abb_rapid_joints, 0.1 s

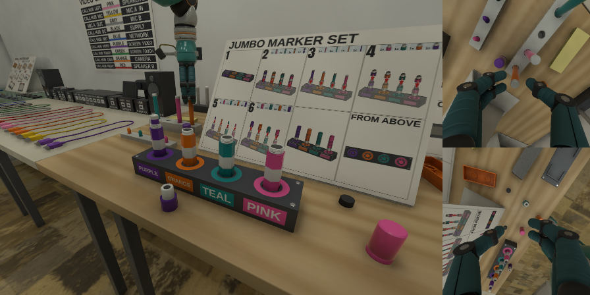R joints 129 51 -90 89 -66 87 23, 504 -74 242, 0 0 -100, -76 -65 0, 39, tips 0 -29 145, 12 28 146, -12 28 146. L joints 113 82 -111 69 -65 74 49, 545 494 116, 0 0 -100, 70 72 0, 32, tips 0 25 146, 12 -24 147, -12 -24 147. Torso joints 435. Base. Head 40 25. Camera 174 59 205, 70 58 -42, 64 -77 0
T_ROB_R: MoveAbsJ [128.6,50.7,-90.1,89.3,-66.0,86.7,22.8], vmax, fine, tool0;
T_ROB_R: g_MoveTo 39.2;
T_ROB_R: Set_thumb [0.0,-28.6,145.4];
T_ROB_R: Set_index [11.5,27.5,146.3];
T_ROB_R: Set_middle [-11.5,27.8,146.3];
T_ROB_L: MoveAbsJ [113.3,81.9,-111.4,68.8,-64.7,73.6,49.4], vmax, fine, tool0;
T_ROB_L: g_MoveTo 31.8;
T_ROB_L: Set_thumb [0.0,25.0,145.8];
T_ROB_L: Set_index [11.5,-24.0,146.9];
T_ROB_L: Set_middle [-11.5,-23.9,146.6];
Set_torso [435.0];
Set_base [0.0,0.0,0.0];
Set_head [39.9,24.6];

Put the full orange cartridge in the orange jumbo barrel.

T_ROB_R: g_MoveTo 39.4;
T_ROB_R: Set_thumb [0.0,-28.2,145.3];
T_ROB_R: Set_index [11.5,27.1,146.2];
T_ROB_R: Set_middle [-11.5,28.0,146.2];
T_ROB_L: MoveAbsJ [113.3,82.0,-111.4,68.9,-64.7,73.5,49.4], vmax, fine, tool0;
T_ROB_L: g_MoveTo 28.9;
T_ROB_L: Set_thumb [0.0,21.9,145.8];
T_ROB_L: Set_index [11.5,-21.1,146.9];
T_ROB_L: Set_middle [-11.5,-21.3,146.6];
Set_base [0.0,0.1,0.0];
Set_head [39.8,24.6];
